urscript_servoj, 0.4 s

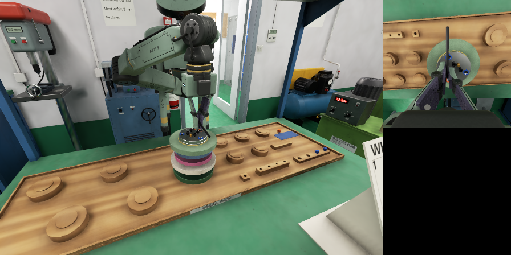R joints 48 109 -69 95 112 -108 40, 702 28 190, 0 0 -100, 23 -97 0, 4. Torso joints 616. Base. Camera 1175 -23 418, -89 6 -45, 7 100 -1
servoj([0.8335, 1.9023, -1.2093, 1.6532, 1.9520, -1.8806, 0.7067])
rq_move(247)
set_torso([0.616])
set_base([0.000, 0.000, 0.0000])

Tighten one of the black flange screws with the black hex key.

servoj([0.8301, 1.8948, -1.1989, 1.6696, 1.9470, -1.8863, -0.1486])
rq_move(255)
